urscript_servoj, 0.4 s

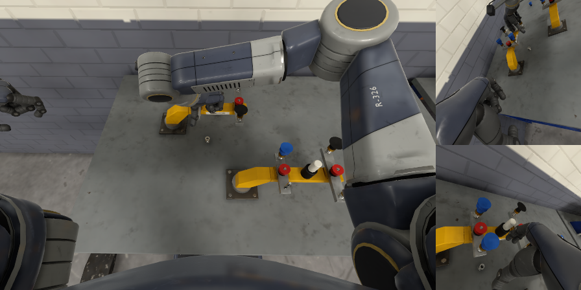R joints -7 100 -102 85 73 -104 129, 456 42 163, 0 0 -100, 77 -64 0, 79, tips 15 0 124, 24 93 126, 6 95 125, -10 40 66, -22 39 60. L joints 99 100 -86 84 134 -82 -71, 363 454 236, 0 0 -100, -57 82 0, 33, tips 15 -14 109, 15 -80 110, 6 -43 74, -10 -40 66, -22 -39 59. Torso joints 610. Base. Head 0 60. Camera 100 3 594, 50 0 -87, 0 -100 0
servoj([-0.1253, 1.7530, -1.7729, 1.4757, 1.2754, -1.8083, 2.2479]) # right
rq_move(45) # right
set_thumb([0.015, 0.000, 0.124]) # right
set_index([0.024, 0.093, 0.126]) # right
set_middle([0.006, 0.095, 0.125]) # right
set_ring([-0.010, 0.040, 0.066]) # right
set_little([-0.022, 0.039, 0.060]) # right
servoj([1.7291, 1.7519, -1.5023, 1.4662, 2.3461, -1.4275, -1.2339]) # left
rq_move(167) # left
set_thumb([0.015, -0.014, 0.109]) # left
set_index([0.015, -0.080, 0.110]) # left
set_middle([0.006, -0.043, 0.074]) # left
set_ring([-0.010, -0.040, 0.066]) # left
set_little([-0.022, -0.039, 0.059]) # left
set_torso([0.610])
set_base([0.000, 0.000, 0.0000])
set_head([0.0001, 1.0484])

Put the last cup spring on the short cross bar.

servoj([-0.1356, 1.6928, -1.8332, 1.4730, 1.2334, -1.7544, 2.2894]) # right
rq_move(100) # right
set_thumb([0.015, 0.006, 0.125]) # right
set_index([0.024, 0.079, 0.126]) # right
set_middle([0.006, 0.076, 0.125]) # right
set_little([-0.022, 0.040, 0.059]) # right
servoj([1.7293, 1.7510, -1.5030, 1.4665, 2.3454, -1.4269, -1.2344]) # left
rq_move(166) # left
set_thumb([0.015, -0.013, 0.110]) # left
set_middle([0.006, -0.043, 0.075]) # left
set_little([-0.021, -0.039, 0.059]) # left
set_base([0.000, 0.000, 0.0001])
